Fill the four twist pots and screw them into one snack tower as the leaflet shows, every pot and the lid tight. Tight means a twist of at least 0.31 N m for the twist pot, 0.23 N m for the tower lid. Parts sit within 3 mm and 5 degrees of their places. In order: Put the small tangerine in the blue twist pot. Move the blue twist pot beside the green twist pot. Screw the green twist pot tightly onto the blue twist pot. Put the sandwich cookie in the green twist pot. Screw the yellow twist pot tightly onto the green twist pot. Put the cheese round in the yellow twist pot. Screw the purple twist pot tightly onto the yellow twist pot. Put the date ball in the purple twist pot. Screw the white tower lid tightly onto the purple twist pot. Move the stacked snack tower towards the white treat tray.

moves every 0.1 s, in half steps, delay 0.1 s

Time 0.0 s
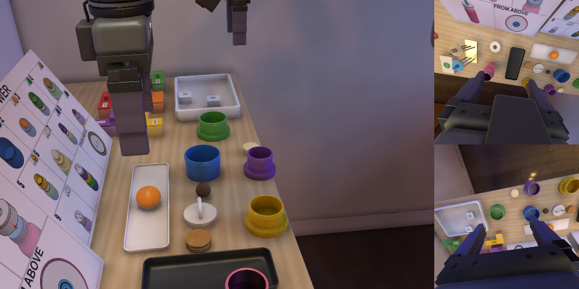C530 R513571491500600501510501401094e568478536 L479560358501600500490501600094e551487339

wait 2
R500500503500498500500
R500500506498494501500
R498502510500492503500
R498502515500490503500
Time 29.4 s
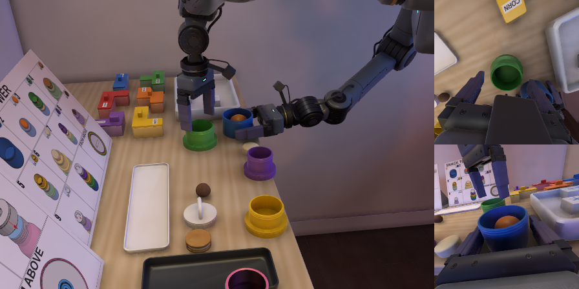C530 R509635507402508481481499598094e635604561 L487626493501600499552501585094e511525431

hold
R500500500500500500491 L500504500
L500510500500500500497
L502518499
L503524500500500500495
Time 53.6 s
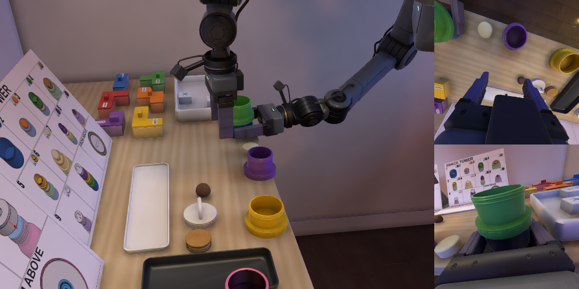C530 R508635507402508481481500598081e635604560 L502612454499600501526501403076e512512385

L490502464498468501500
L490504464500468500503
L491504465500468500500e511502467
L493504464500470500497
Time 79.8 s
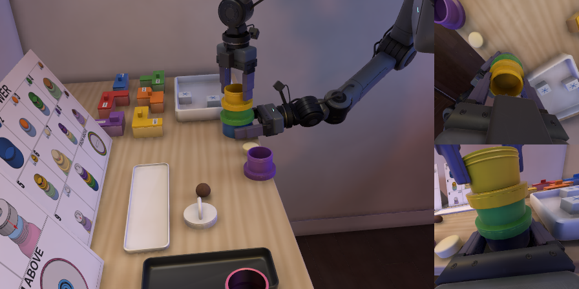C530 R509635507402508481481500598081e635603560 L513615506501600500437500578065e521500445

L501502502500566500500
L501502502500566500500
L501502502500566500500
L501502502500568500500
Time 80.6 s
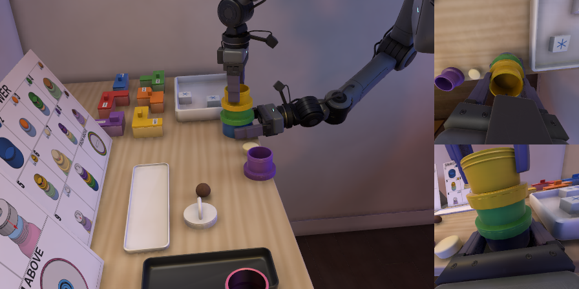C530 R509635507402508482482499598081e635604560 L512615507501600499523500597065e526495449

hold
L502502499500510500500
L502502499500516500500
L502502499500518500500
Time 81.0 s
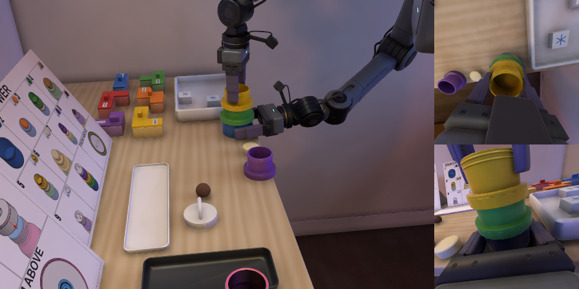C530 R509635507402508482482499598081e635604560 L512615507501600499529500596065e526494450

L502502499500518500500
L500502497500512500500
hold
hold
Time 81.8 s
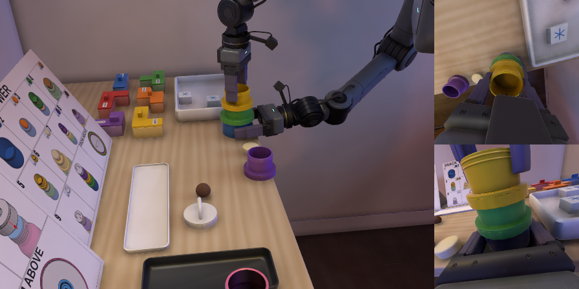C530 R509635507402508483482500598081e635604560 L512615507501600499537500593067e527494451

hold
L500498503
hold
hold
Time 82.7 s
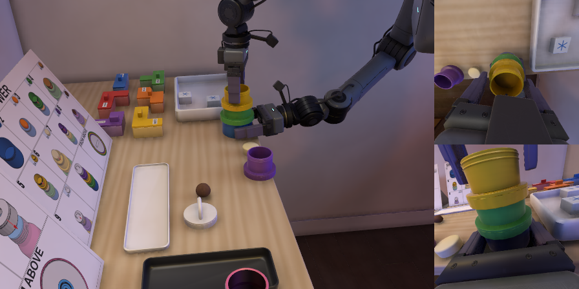C530 R509635507402508481481500598081e635603561 L513615507501600499508500600082e525495449

L502496499500406500500
L501494502500406500500
L500496500500406500500
L500496500500406500500
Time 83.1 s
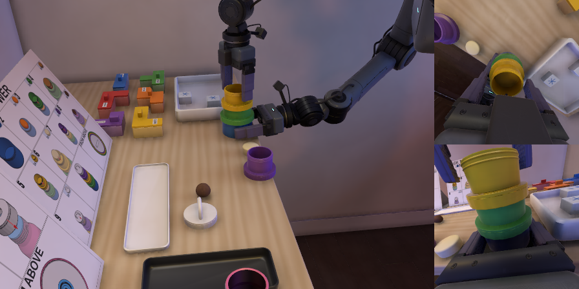C530 R509635507402508481481500598081e635603561 L513614507501600501439500580082e521500445

L500496500500406500500
L500496500500406500500
L500494500500406500500
L500494500500406500500
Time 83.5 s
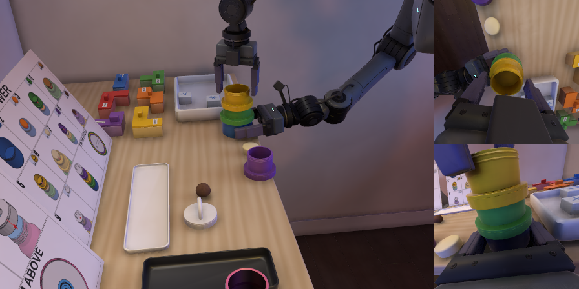C530 R509635507402508481481500598081e635603561 L514613507501600501402500518082e517506442

L500496500500406500500
L500498500500412500500
L498496501500440500500
L498492501500470500500
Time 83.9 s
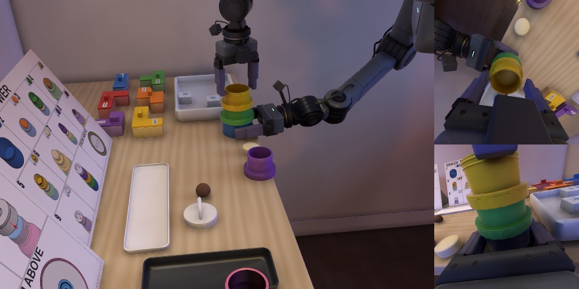C530 R509635507402508481481500598081e635603561 L514612508500600502414501450082e515512439

L498486501500480500500
L500482500500478500503e502488499
L500480497500472500500
L501482492500468500496
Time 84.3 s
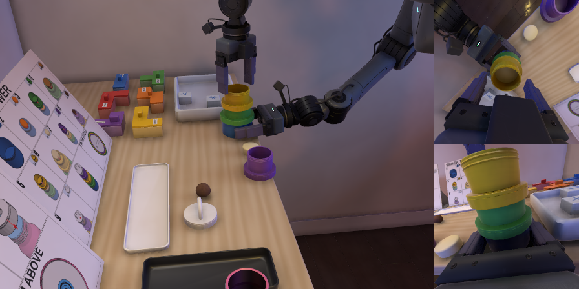C530 R509635507402508481481500598081e635603561 L514609508499600502426501432082e515511439

L504486478500466500500e496488480
L507486465499466498496e495476470
L509490455499468498500
L512496453500468500496
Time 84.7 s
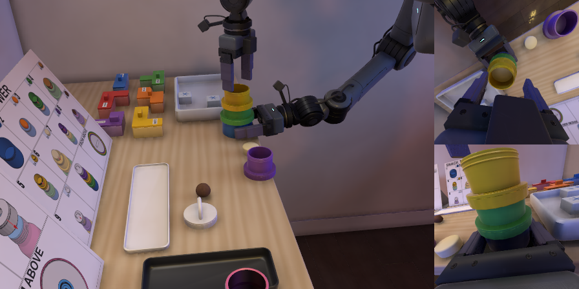C530 R509635507402508481481500598081e635603561 L514605502499600501449501414078e513508431

L514504446500466500500
L513510439500464500500e488498447
L516516436500464500496
L518520442500466500500
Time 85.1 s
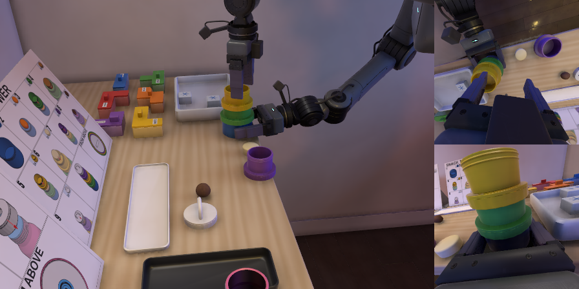C530 R509635507402508481481500598081e635603561 L517606491499600501471501404081e511508422

L514526458499470498496
L507532475499474498500
R500500500 L502540485500476500500
L502548490500480500496e497526500
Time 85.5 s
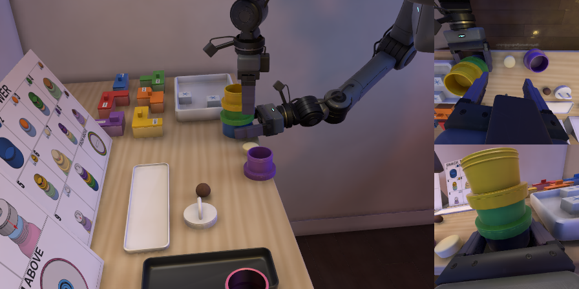C530 R509635507402508481481500598081e635603561 L520613481499600501497501400072e508514414

L502554496500484500496
L502552499500488500500
L502542499500492500500
L500530500500496500496
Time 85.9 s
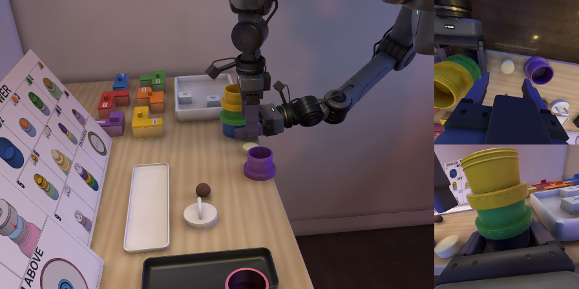C530 R509635507402508481481500598081e635604561 L520624480499600500508500400072e508521415

L500516500500498500496
hold
hold
L500500500500500500496
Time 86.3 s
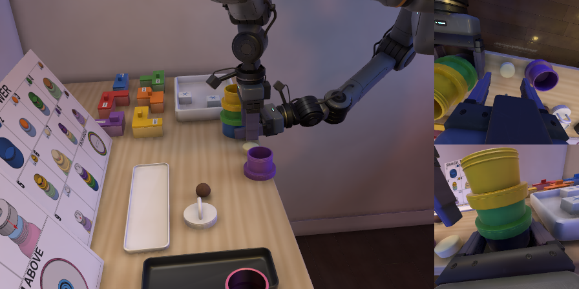C530 R509635507402508481481500598081e635604561 L520627480499600500510501400069e508522416

hold
L500500500500500500496
hold
L500500500500500500496
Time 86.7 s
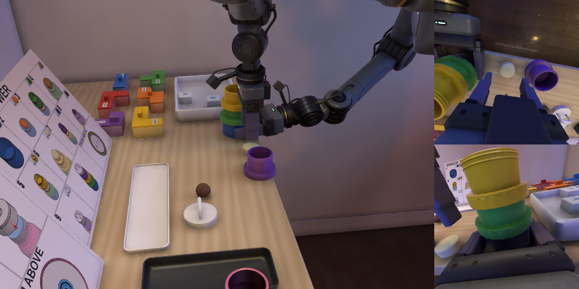C530 R509635507402508481481500598081e635604561 L520627480499600500510501400065e508522416

L500500500500500500497
hold
hold
hold
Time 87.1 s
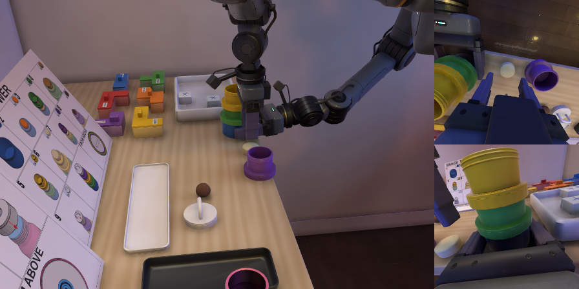C530 R509635507402508481481500598081e635604561 L520627480499600500510501400057e508522416

hold
hold
hold
L500506500
L501516502
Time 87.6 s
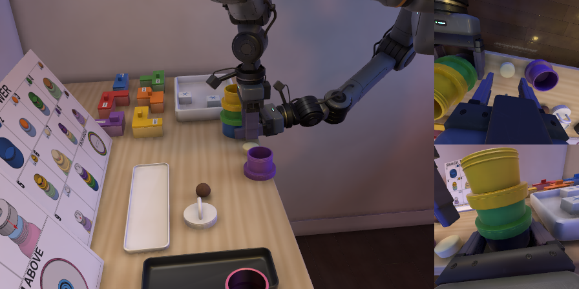C530 R509635507402508481481500598081e635604561 L520627480499600500510501400056e508522416

L503528500500500500503
L503536497
L502538499
L503538500
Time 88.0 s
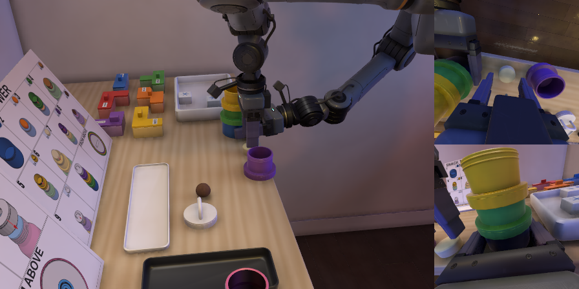C530 R509635507402508481481500598081e635604561 L520634480499600500510500400056e508526417

L503530500500500500503
L502520499500500500496
L500508500
hold
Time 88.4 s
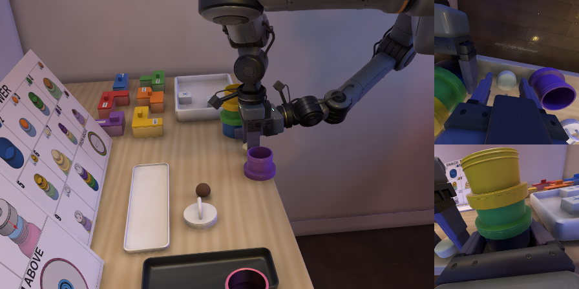C530 R509635507402508481481500598081e635604561 L521640480499600500510500400059e508530418

hold
hold
hold
L500500500500500500497
hold
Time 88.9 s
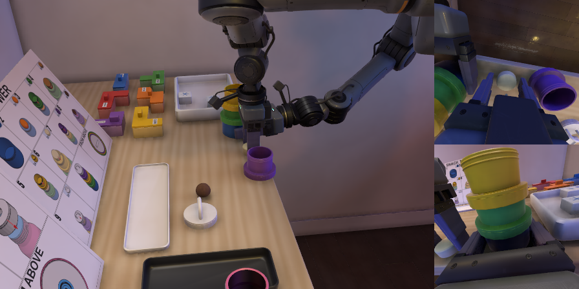C530 R509635507402508481481500598081e635604561 L521640480499600500510500400055e508531418

L500500500500500500497
hold
L503500500500500500497
hold
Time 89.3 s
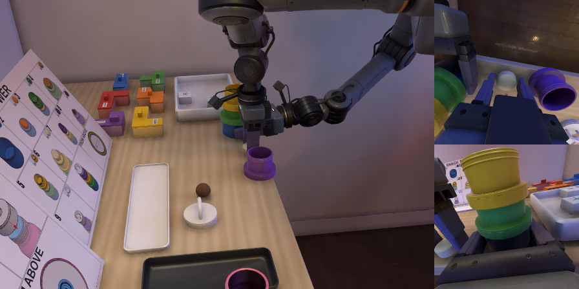C530 R509635507402508481481500598081e635604561 L521640480499600500510500400049e508531418

L500500500500500500497
hold
L500500500500500500497
L500500500
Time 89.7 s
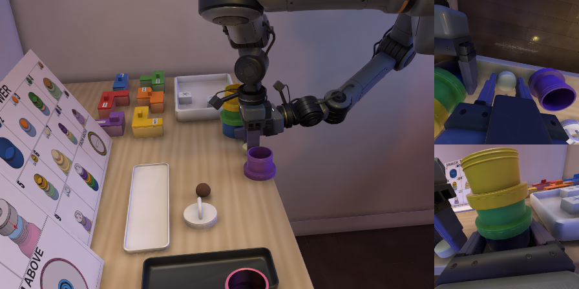C530 R509635507402508481481500598081e635604561 L521640480499600500510500400043e508531418

L500500500500500500497
hold
hold
hold
L500490500
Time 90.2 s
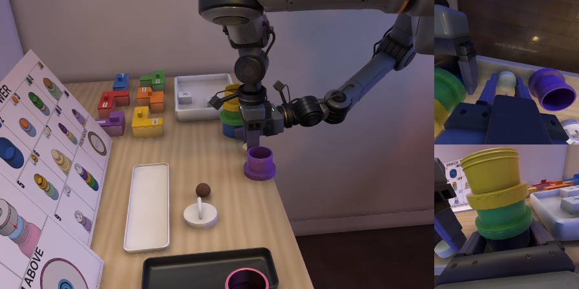C530 R509635507402508481481500598081e635604561 L521640480499600500510500400040e508531418

L500478500e500480497
Re500498497 L502466499500498500500
L502456499500496500500e499470490
Re501508502 L503448497500494500500
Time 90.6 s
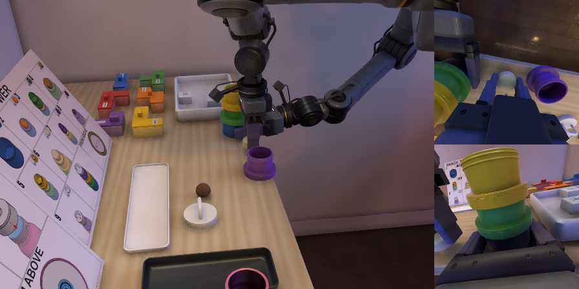C530 R508635507402508481481500598081e635605561 L521633480499600500511501401040e508526416

L501440502500492500500
L500440503500488500500
L498438501500488500500
L498430504500486500500
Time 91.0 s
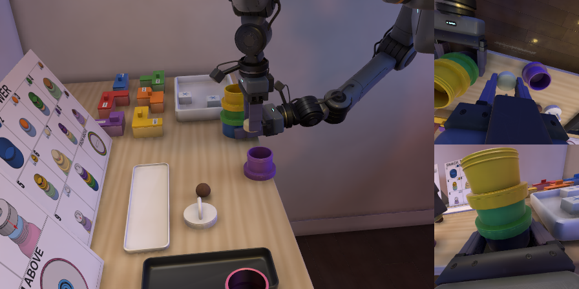C530 R509635507402508481481500598081e635604560 L521621480498600501518501402040e508519415

L499432508499480498500e507454499
L496444511499478498500e511448506
L492456515500478500500
L490470525500474500500
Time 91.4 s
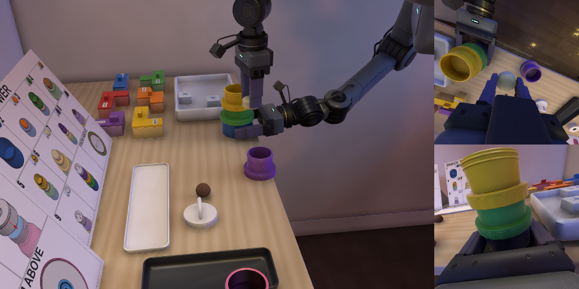C530 R509635507402508481481500598081e635604561 L520606483499600500535501406040e510508414

L487480537500470500500e509478535
L485486550500468500500e513472552
L484486561500466500500
L483490563500466500500
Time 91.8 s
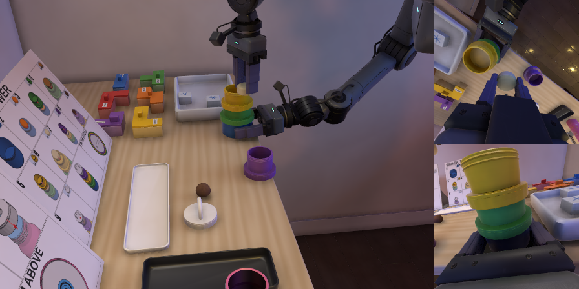C530 R509635507402508481481500598081e635603560 L517602493499600500557501418040e512504424

L483494560500466500500
L485506558500464500500
L488520553500464500500
L492524533501474502500
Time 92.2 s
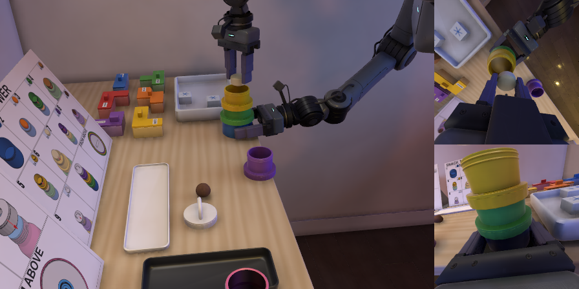C530 R509635507402508481481500598081e635603560 L514603505499600499575500434040e514507433

L496524517501484502500
L497520505500492500500
L500518503500496500500
L500514500
